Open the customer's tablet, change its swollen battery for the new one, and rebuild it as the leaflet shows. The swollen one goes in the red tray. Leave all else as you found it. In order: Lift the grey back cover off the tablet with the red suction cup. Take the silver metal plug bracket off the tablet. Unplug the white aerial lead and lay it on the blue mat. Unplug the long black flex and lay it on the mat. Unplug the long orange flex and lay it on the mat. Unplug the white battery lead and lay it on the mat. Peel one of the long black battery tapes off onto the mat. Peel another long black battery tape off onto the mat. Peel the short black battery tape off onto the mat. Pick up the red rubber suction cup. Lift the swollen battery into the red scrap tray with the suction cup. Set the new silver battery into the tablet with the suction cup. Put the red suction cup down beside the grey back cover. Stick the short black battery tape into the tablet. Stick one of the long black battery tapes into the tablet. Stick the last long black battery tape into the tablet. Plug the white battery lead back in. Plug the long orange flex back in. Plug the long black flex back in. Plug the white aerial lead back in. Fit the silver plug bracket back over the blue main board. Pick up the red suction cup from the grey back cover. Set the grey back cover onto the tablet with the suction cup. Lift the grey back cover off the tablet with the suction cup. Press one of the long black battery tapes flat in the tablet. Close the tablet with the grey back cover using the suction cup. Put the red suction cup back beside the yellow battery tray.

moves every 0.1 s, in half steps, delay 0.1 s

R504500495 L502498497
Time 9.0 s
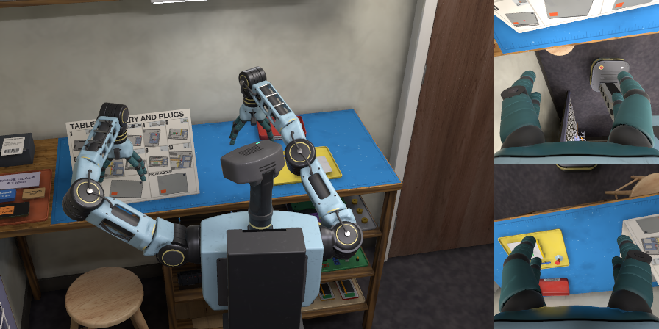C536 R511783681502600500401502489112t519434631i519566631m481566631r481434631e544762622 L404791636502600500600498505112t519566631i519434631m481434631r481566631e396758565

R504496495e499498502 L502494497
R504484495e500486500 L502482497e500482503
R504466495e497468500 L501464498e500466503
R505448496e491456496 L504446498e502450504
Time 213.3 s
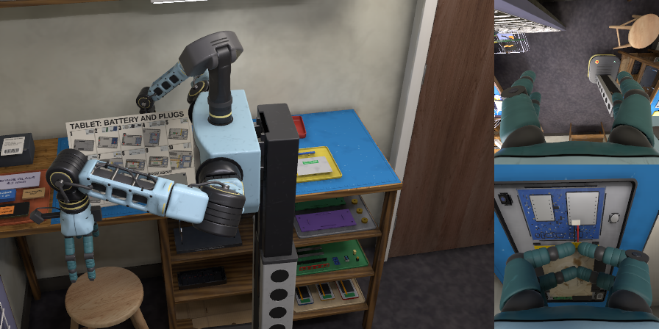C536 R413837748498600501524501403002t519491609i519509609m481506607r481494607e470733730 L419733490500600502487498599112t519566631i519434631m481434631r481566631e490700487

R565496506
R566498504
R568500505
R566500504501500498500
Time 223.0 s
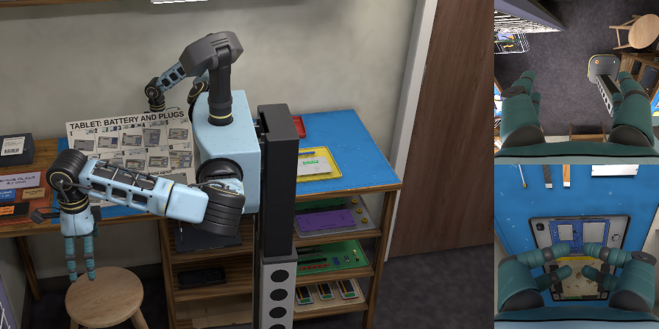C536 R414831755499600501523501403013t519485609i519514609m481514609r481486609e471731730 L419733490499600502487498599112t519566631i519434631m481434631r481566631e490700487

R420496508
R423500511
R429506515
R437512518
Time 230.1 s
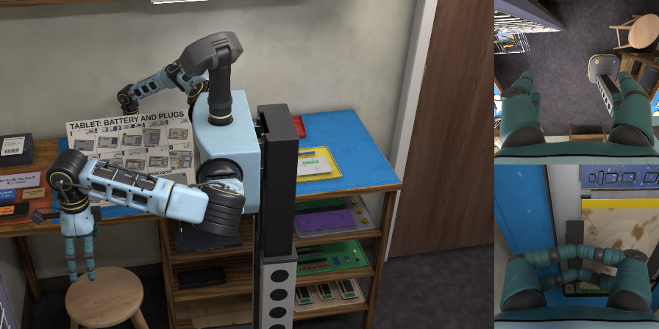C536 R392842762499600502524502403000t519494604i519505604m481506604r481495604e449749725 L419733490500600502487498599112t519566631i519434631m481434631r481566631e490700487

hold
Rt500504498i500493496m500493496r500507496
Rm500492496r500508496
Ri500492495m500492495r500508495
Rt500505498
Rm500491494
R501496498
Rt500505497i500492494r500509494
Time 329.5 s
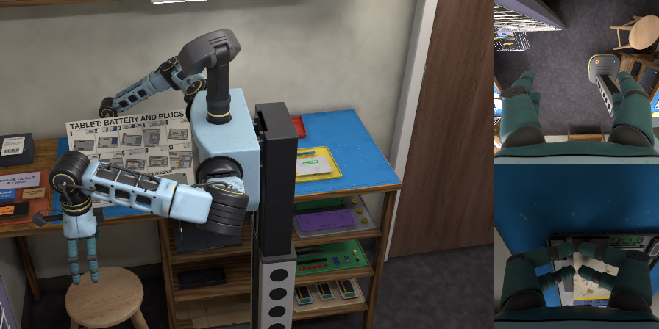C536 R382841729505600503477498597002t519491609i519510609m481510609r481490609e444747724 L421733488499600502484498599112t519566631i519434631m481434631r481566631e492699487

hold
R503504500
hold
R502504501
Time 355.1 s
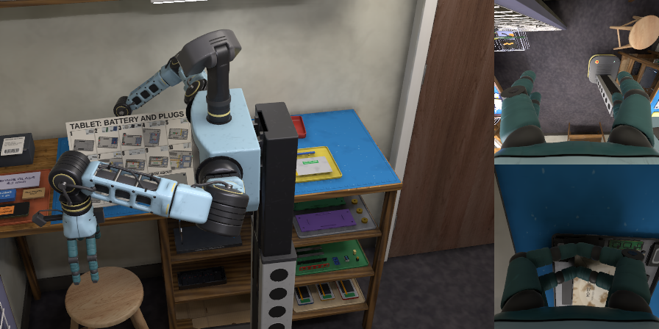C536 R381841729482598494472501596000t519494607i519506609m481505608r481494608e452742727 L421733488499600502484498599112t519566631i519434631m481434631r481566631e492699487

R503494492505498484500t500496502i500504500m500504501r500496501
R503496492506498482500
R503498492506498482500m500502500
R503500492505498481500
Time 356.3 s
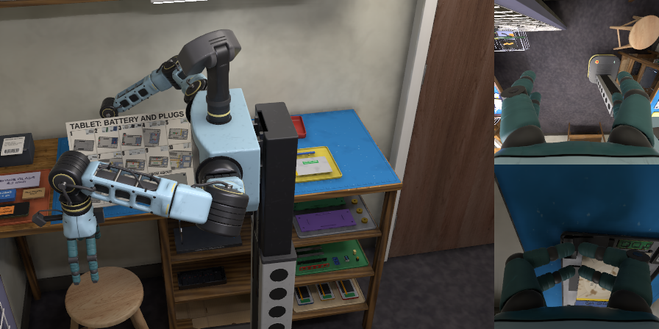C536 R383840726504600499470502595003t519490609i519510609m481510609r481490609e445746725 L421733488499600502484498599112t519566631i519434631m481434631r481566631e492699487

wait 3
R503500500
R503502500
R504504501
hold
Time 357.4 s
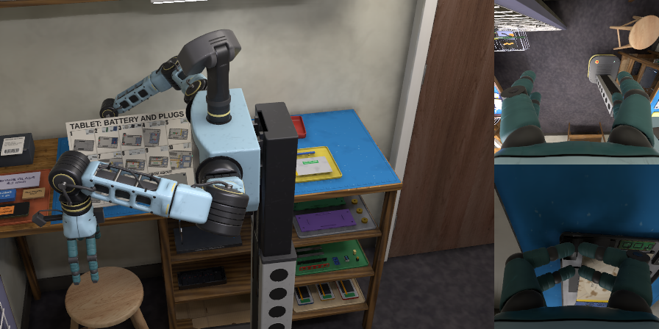C536 R383841726505600500470502595003t519490609i519510609m481510609r481490609e445747724 L421733488499600502484498599112t519566631i519434631m481434631r481566631e492699487

R503504500
R504504501
R503498500
Rt500499501i500500501
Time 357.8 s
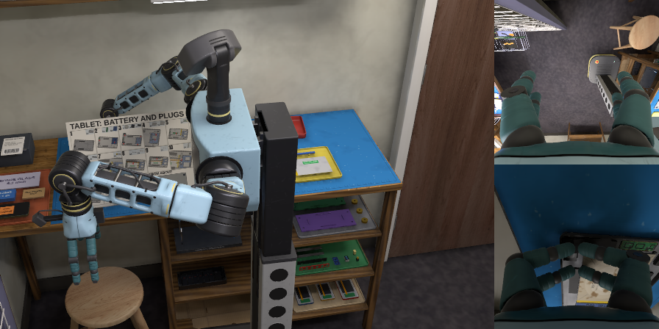C536 R383842726504600500470502595002t519491608i519510608m481510609r481490609e445747724 L421733488499600502484498599112t519566631i519434631m481434631r481566631e492699487

hold
hold
Rt500499501
Ri500501500
hold
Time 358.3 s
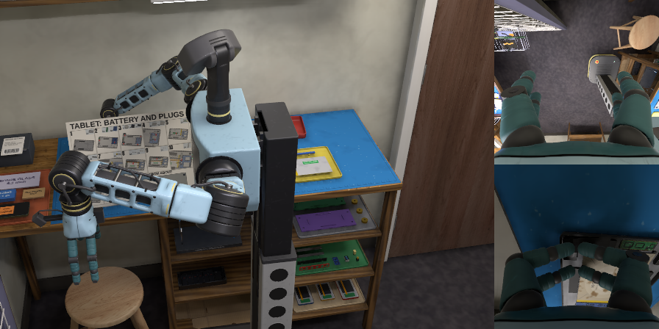C536 R383842726505600500470502595003t519490609i519509609m481510609r481490609e445746724 L421733488499600502484498599112t519566631i519434631m481434631r481566631e492699487

hold
R502500501
hold
R502502501
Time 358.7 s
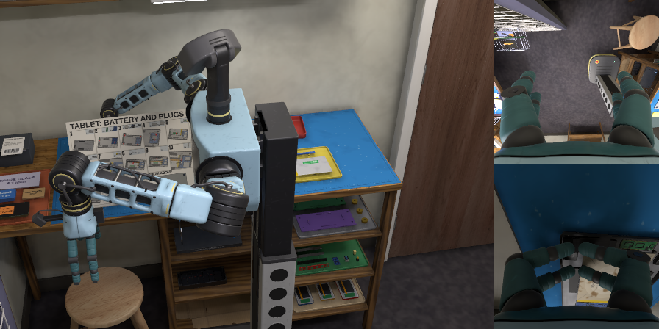C536 R383842726505600499470502595004t519490609i519510609m481510609r481490609e445747724 L421733488499600502484498599112t519566631i519434631m481434631r481566631e492699487

hold
hold
R501500498
hold
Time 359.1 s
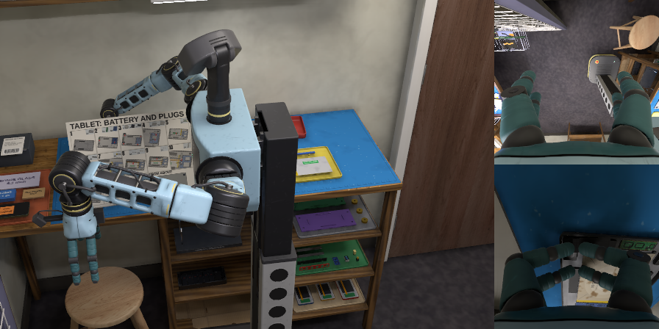C536 R383842726504600499470502595004t519490609i519510609m481510609r481490609e445747724 L421733488499600502484498599112t519566631i519434631m481434631r481566631e492699487

hold
hold
hold
Rt500504501i500495500m500495500r500505500
Rt500505500
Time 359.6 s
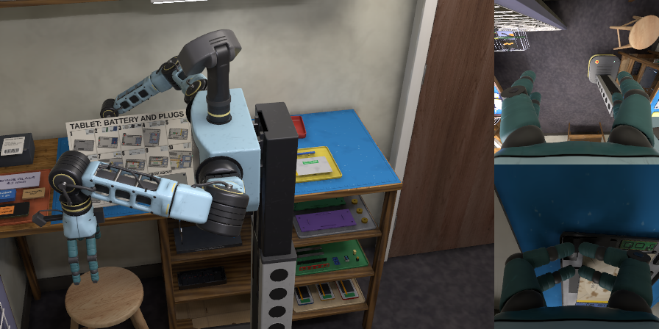C536 R383842726504600499470502595003t519490609i519510609m481510609r481490609e445747724 L421733488499600502484498599112t519566631i519434631m481434631r481566631e492699487

R502502501t500505500i500495500m500495500r500505500
Rt500500499i500499499m500499499r500501499
R502502501t500502497i500496496m500497496r500503496
Rt500503496i500495495m500495495r500505495
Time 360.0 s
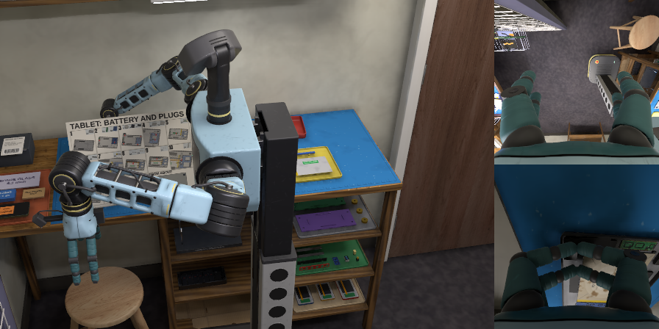C536 R383841726504600500470502595000t519493609i519508609m481507610r481493610e445747724 L421733488499600502484498599112t519566631i519434631m481434631r481566631e492699487

R502500501t500503497
Rt500504498i500495497
hold
hold
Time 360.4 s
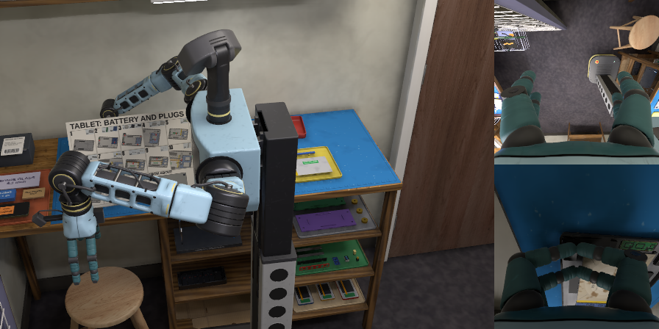C536 R383842726504600500470502595000t519493609i519507608m481506608r481494608e445747724 L421733488499600502484498599112t519566631i519434631m481434631r481566631e492699487

hold
Rt500505496i500493495m500494496r500506495
Rt500506496i500491494m500492495r500508494
Rt500506495m500492494
R503502500i500491493
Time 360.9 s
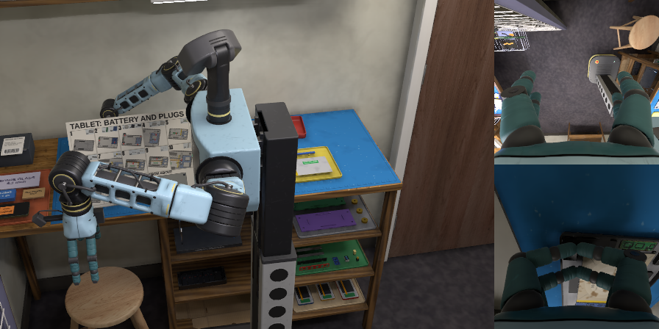C536 R383842726504600500470502595000t519493609i519507609m481505608r481494608e445747724 L421733488499600502484498599112t519566631i519434631m481434631r481566631e492699487

Rr500508494
hold
hold
hold
R503498500
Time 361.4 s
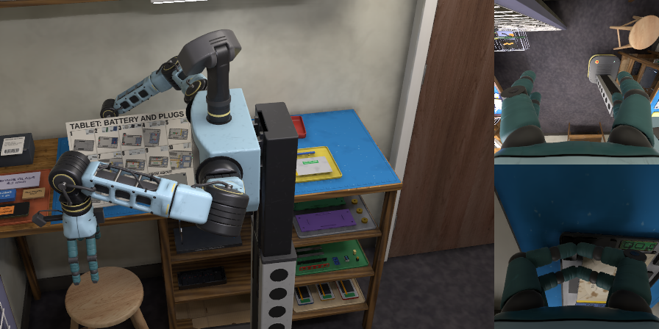C536 R383842726504600500470502595000t519493608i519507609m481505608r481495608e445747724 L421733488499600502484498599112t519566631i519434631m481434631r481566631e492699487

hold
R502496501
R503494500
R503492500
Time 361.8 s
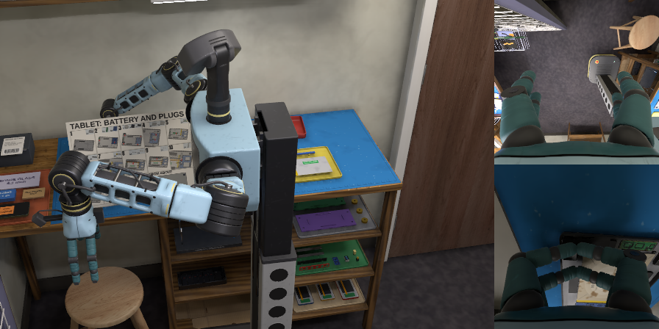C536 R383841726505600500470502595000t519493608i519507609m481505608r481495608e445746724 L421733488500600502484498599112t519566631i519434631m481434631r481566631e492699487

hold
R503494500
R503492500
R503492500
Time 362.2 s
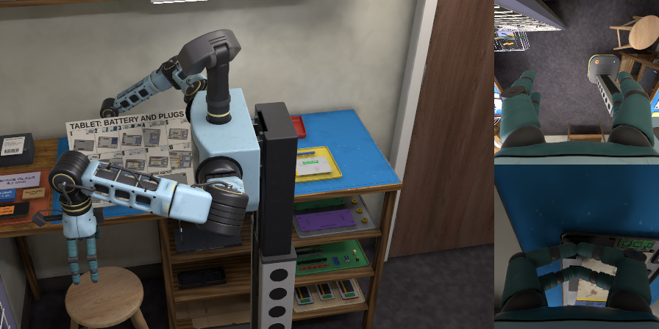C536 R383841726505600500470502595000t519493608i519507609m481505608r481495608e446746725 L421733488500600502484498599112t519566631i519434631m481434631r481566631e492699487

R501492498
R501492498
hold
R503494500t500504498i500493495
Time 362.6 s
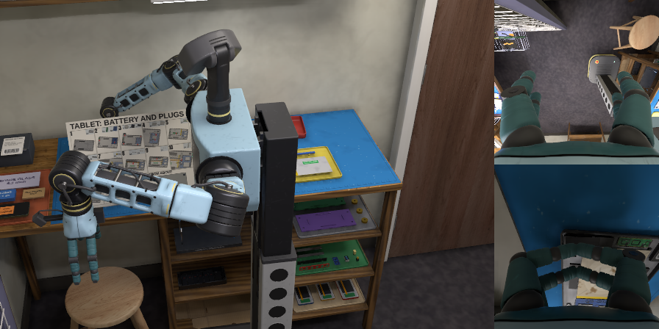C536 R383839726505600500470502595000t519495607i519505607m481505608r481495608e446746725 L421733488499600502484498599112t519566631i519434631m481434631r481566631e492699487

hold
hold
Rt500505497
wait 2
R500498497500508500500m500493495
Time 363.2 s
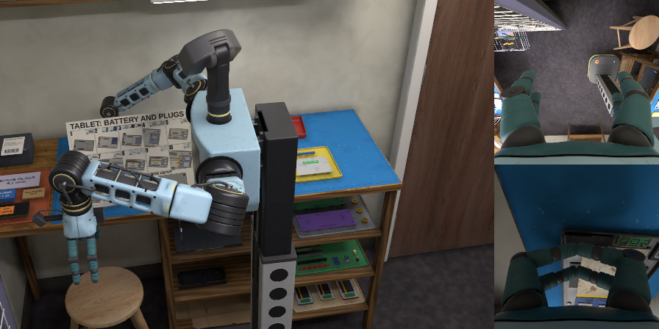C536 R383839726505600500470502595000t519495607i519506608m481505608r481495608e446745725 L421733488499600502484498599112t519566631i519434631m481434631r481566631e492699487

R500498497500518500500t500500499i500498497m500498497r500503497
R499498494498528499500t500494501i500505500m500505500r500495500
R499498494500536497500t500490501i500509501m500509501r500491501
R498498493500540497500r500491501
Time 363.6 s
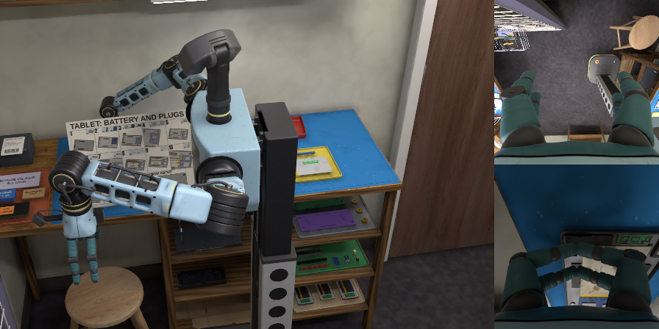C536 R382839725505600498483502599004t519490608i519509608m481509608r481491608e446746725 L421733488499600502484498599112t519566631i519434631m481434631r481566631e492699487

R498496493500542497500t500495501i500506501m500506501
R498496493500544497500
R498496493500544497500
R498496493500544497500
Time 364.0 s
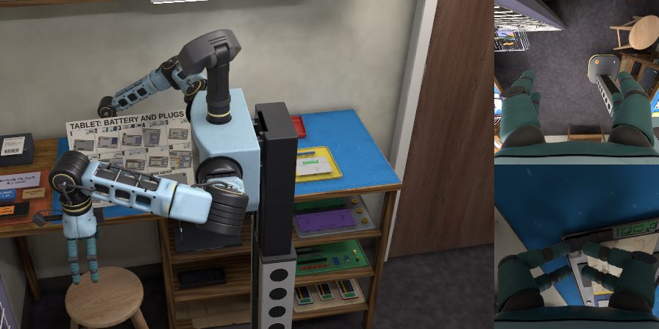C536 R381839725507600497508503600014t519485609i519515609m481515609r481485609e445746724 L421733488499600502484498599112t519566631i519434631m481434631r481566631e492699487

R498496493500544497500
R498496493500544497500
R500498493500542497500
R500498493501542498500
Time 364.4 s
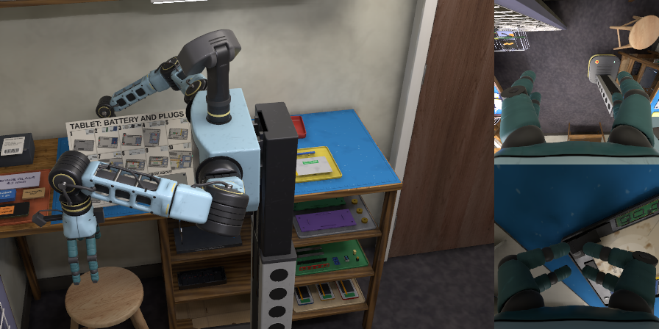C536 R379838724507600495532503595014t519485609i519515609m481515609r481485609e444747724 L421733488499600502484498599112t519566631i519434631m481434631r481566631e492699487

R500500493501542498500
R499500492500544500500
R500500490500544500500
R500500490500544500500
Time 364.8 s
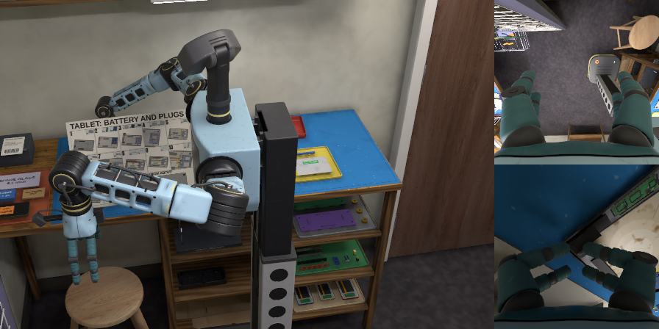C536 R378838723506600494552502585014t519485609i519515609m481515609r481485609e444747724 L421733488499600502484498599112t519566631i519434631m481434631r481566631e492699487

R502500491500542500500
R500502493500542500500
R499502492500542500500
R499502492498544499500
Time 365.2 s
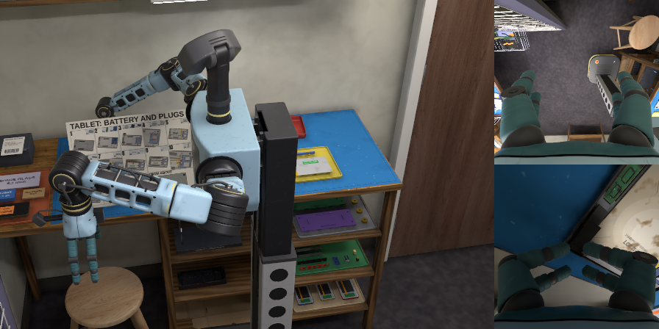C536 R378839722505600492571502570014t519485609i519515609m481515609r481485609e444747724 L421733488499600502484498599112t519566631i519434631m481434631r481566631e492699487

R500502490498544499500
R500502490500544500500
R500502490500542500500
R500500493500542500500
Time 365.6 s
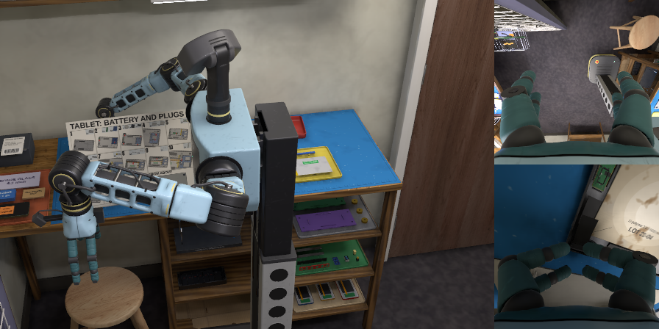C536 R377839721503600491588502548014t519485609i519515609m481515609r481485609e444747724 L421733488500600502484498599112t519566631i519434631m481434631r481566631e492699487

R500500493500538500500
R502500494500532500500
R502500494500524500500
R502500497499516502500
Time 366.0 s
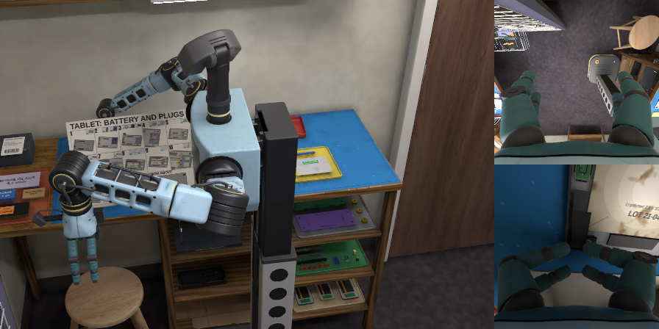C536 R376840721501600490595502530014t519485609i519515609m481515609r481485609e445747724 L421733488499600502484498599112t519566631i519434631m481434631r481566631e492699487

hold
hold
R500498500500500500500
hold
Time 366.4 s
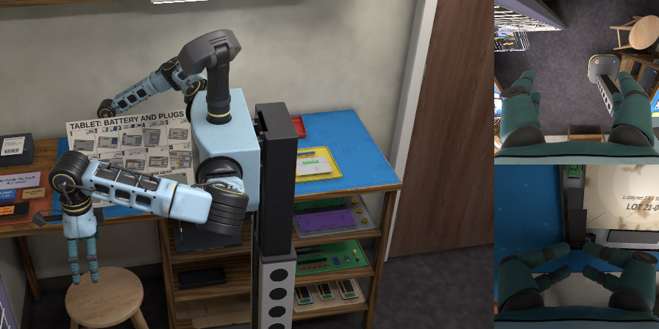C536 R376840721500599490597502526014t519485609i519515609m481515609r481485609e445747724 L421733488499600502484498599112t519566631i519434631m481434631r481566631e492699487

hold
hold
hold
R504500498
R506502499
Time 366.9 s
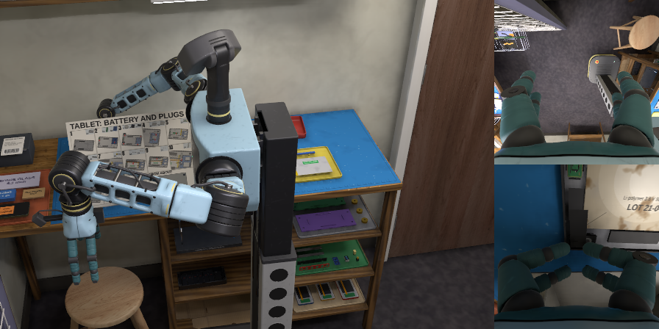C536 R376840721501599490596502526014t519485609i519515609m481515609r481485609e445747724 L421733488500600502484498599112t519566631i519434631m481434631r481566631e492699487

R507502498
R506502499
R506502499
hold
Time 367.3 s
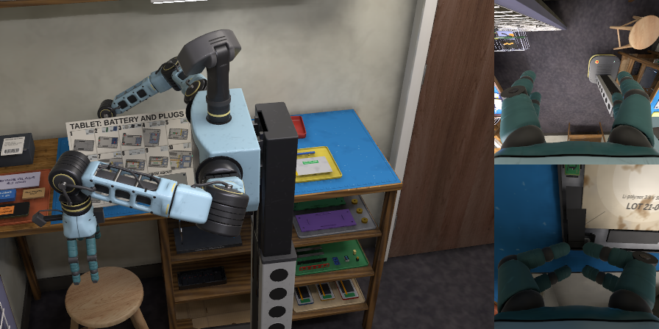C536 R377840721501599490596502526014t519485609i519515609m481515609r481485609e445747724 L421733488499600502484498599112t519566631i519434631m481434631r481566631e492699487

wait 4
R501500498
R501502498
R501504498
R503504500
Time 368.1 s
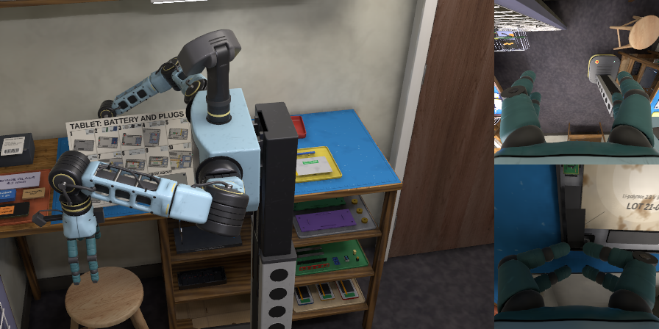C536 R377841721501599490596502526014t519485609i519515609m481515609r481485609e445747724 L421733488499600502484498599112t519566631i519434631m481434631r481566631e492699487

R503504500
R503504500
R503504500
R503498500
hold
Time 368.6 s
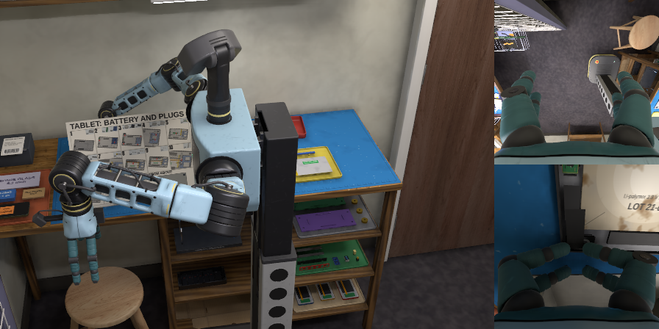C536 R377841721500600490596502526014t519485609i519515608m481515609r481485609e445747724 L421733488499600502484498599112t519566631i519434631m481434631r481566631e492699487

R500498500i500501501
hold
Ri500501501
hold
Ri500500501
hold
R503502500
Ri500500501
hold
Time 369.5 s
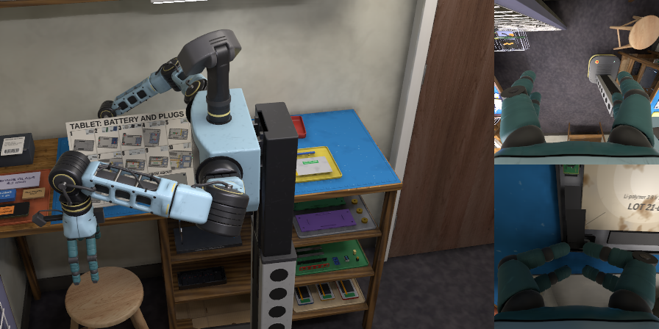C536 R377841721501600490596502526014t519485609i519515609m481515609r481485609e445747724 L421733488499600502484498599112t519566631i519434631m481434631r481566631e492699487

hold
hold
Ri500501502
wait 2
Rt500505500i500495501m500495500r500505500
Ri500495500
Rt500500499i500495500m500495500r500505500
R503502500t500499499i500499500m500495500r500505500
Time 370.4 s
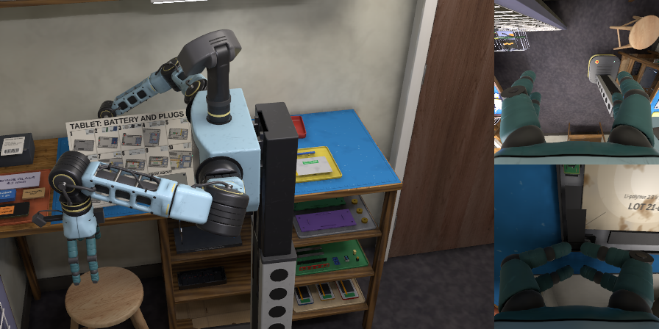C536 R377841721501600490596502526010t519486610i519512609m481510609r481489609e445747724 L421733488499600502484498599112t519566631i519434631m481434631r481566631e492699487

Rm500495500r500505500
Rm500495500r500505500
Ri500499500m500500499r500500499
Rt500502499i500497499m500499498r500501498
Rt500504498i500494497m500496496r500504496
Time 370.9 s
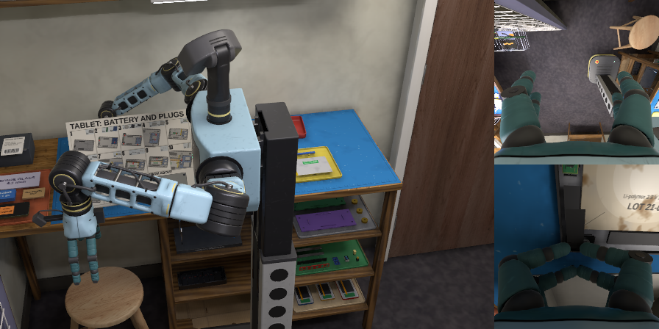C536 R377841721501600490596502526010t519485609i519512609m481507608r481493608e445747724 L421733488499600502484498599112t519566631i519434631m481434631r481566631e492699487

hold
hold
Rt500506496i500492494m500495496r500505496
Ri500491495m500494496r500506496
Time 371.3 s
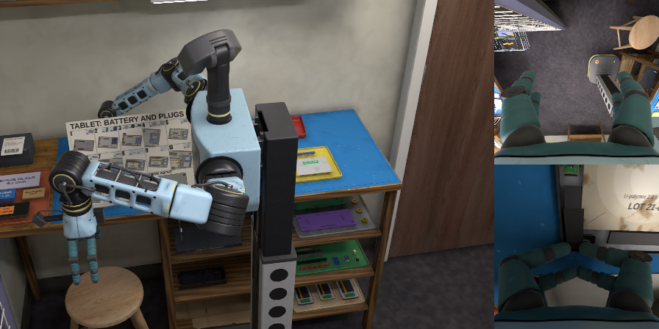C536 R377841721501600490596502526009t519486609i519511609m481506607r481494607e445747724 L421733488499600502484498599112t519566631i519434631m481434631r481566631e492699487

R503502500i500491494
Rt500506496
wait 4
R502498501
hold
hold
R503496500
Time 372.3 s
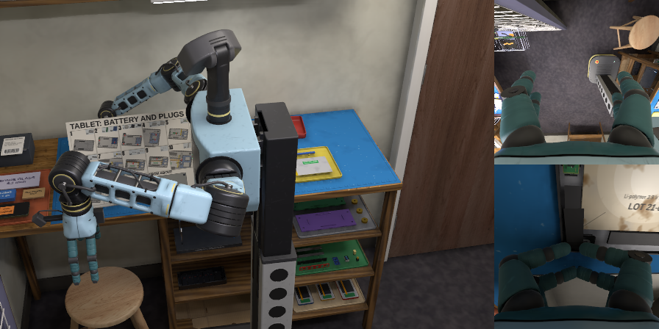C536 R377841721501600490596502526009t519486609i519511609m481506607r481494607e445747724 L421733488500600502484498599112t519566631i519434631m481434631r481566631e492699487

R503494500
R503492500
R503492500
R503492500
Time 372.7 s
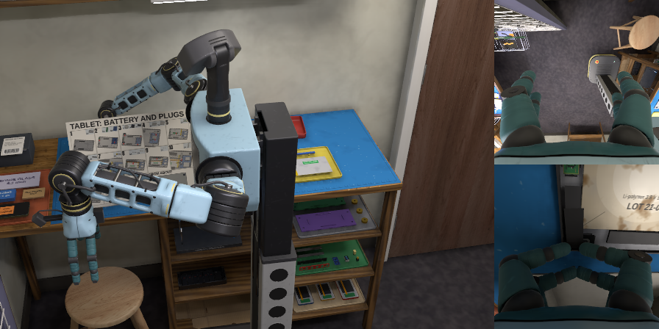C536 R377840721501599490596502527009t519486609i519511609m481506607r481494607e445747724 L421733488500600502484498599112t519566631i519434631m481434631r481566631e492699487

R503492500
R501492498
R500492500m500494496r500506496
R500492500
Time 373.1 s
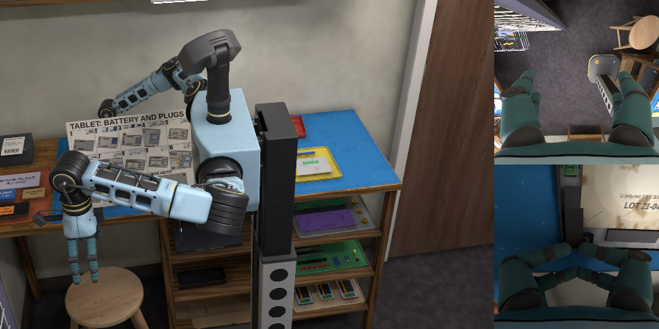C536 R377839721501599490596502526008t519486608i519511609m481506607r481494607e445747724 L421733488499600502484498599112t519566631i519434631m481434631r481566631e492699487

hold
R503496500
hold
hold
hold
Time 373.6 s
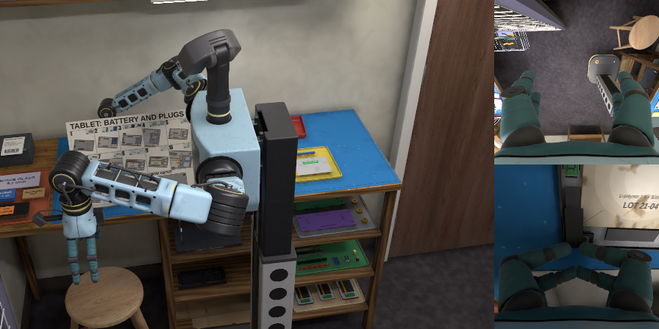C536 R377839721501599490596502526008t519486608i519511609m481506607r481494607e446746725 L421733488499600502484498599112t519566631i519434631m481434631r481566631e492699487

R506490505
R510482510502500501500
R512474517
R515470519503500500500
R519470522503500500500
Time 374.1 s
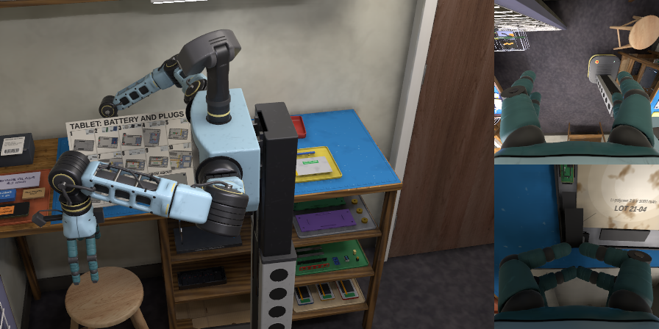C536 R378836723500600491596502526008t519486608i519511609m481506607r481494607e448744726 L421733488500600502484498599112t519566631i519434631m481434631r481566631e492699487

R521470521503500500500
R527476521
R534484518
R541492516
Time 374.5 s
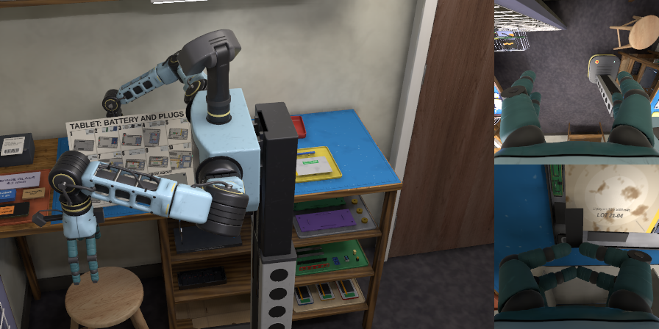C536 R383831727500600492596502526008t519486608i519511609m481506607r481494607e452740728 L421733488500600502484498599112t519566631i519434631m481434631r481566631e492699487

R543496516
R545498517
R546498515
R546498515
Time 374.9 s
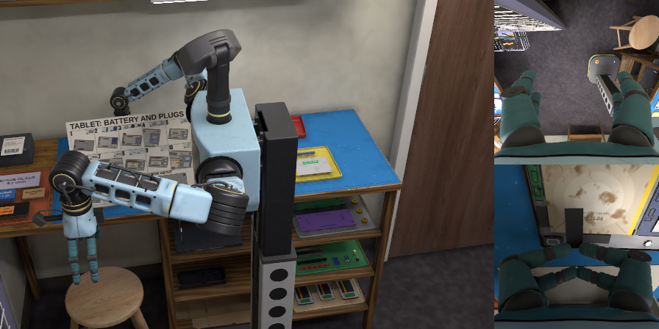C536 R389831729500600492596502526008t519486608i519511609m481506607r481494607e457737729 L421733488500600502484498599112t519566631i519434631m481434631r481566631e492699487

R546498515
R546498515
R546498515
R545498514500500500500
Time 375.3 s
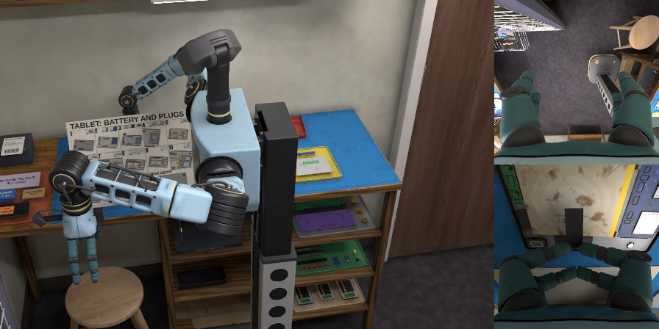C536 R397831732500600492596502526008t519486608i519511609m481506607r481494607e461733730 L421733488500600502484498599112t519566631i519434631m481434631r481566631e492699487

R545498517
R546498515
R546498515
R545498514
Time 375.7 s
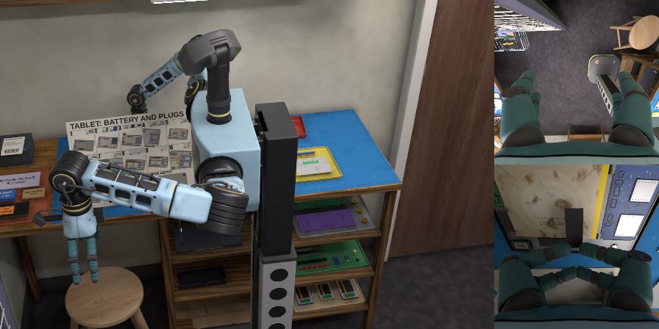C536 R404831734500600492596502526008t519486608i519511609m481506607r481494607e465729730 L421733488500600502484498599112t519566631i519434631m481434631r481566631e492699487

R546500515
R546500515501500498500
R546498515
R546498515e527486498
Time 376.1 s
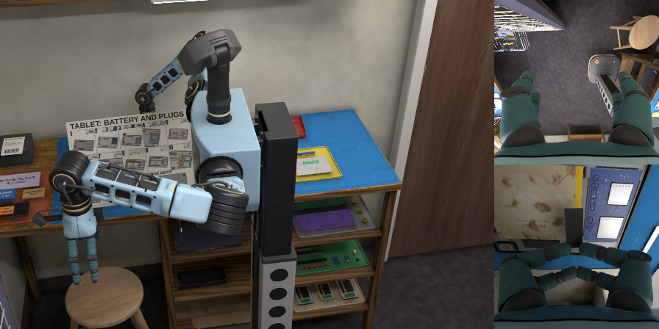C536 R412831737500600493596501526008t519486608i519511609m481506607r481494607e469725730 L421733488500600502484498599112t519566631i519434631m481434631r481566631e492699487

R546498515
R545498517
R545498517
R543498516
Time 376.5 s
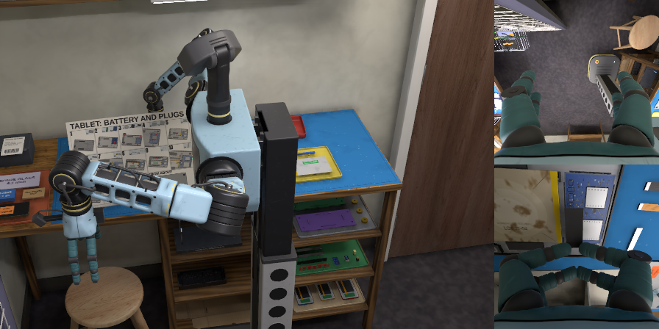C536 R419831740500600493596501526008t519486608i519511609m481506607r481494607e473723729 L421733488500600502484498599112t519566631i519434631m481434631r481566631e492699487

R546498515
R546498515
R546498515
R545498514
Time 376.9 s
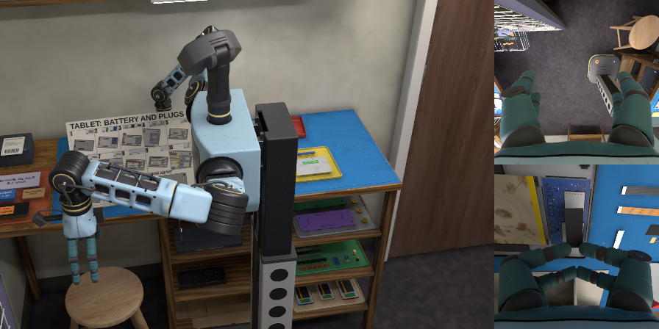C536 R426831743500600493596501526008t519486608i519511609m481506607r481494607e476720728 L421733488500600502484498599112t519566631i519434631m481434631r481566631e492699487

R546500512
R544500511
R546500510
R547498508
